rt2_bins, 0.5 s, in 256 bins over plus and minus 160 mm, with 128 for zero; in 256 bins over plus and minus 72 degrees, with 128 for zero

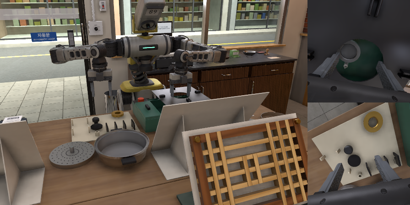R 365 -323 158, 0 0 -100, 18 98 0, 70. L 408 81 117, 0 1 -100, 0 100 1, 83. Base. Camera 1559 -443 564, -89 29 -36, 31 95 -1

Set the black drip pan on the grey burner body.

0 128 128 128 128 128 128 92 127 109 111 127 127 128 42 128 128 128
